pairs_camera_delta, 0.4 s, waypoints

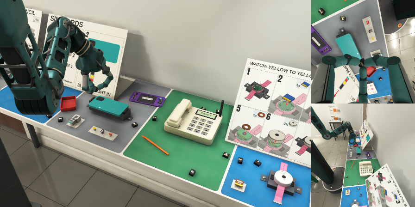R -217 -50 1022, 0 79 61, -97 14 -18, 14, tips 0 -17 137, 10 6 136, -14 8 137. Base. Camera 734, 0 -79 -61

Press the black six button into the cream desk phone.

position x=+1 y=-1 z=+0 rotation rx=-0.1 ry=-0.1 rz=+0.1 grip=-14 thumb thumb_x=+0 thumb_y=+8 thumb_z=-5 index index_x=-1 index_y=-2 index_z=+0 middle middle_x=+8 middle_y=-9 middle_z=-7 | base forward=+58 left=-6 turn_left=-13.0
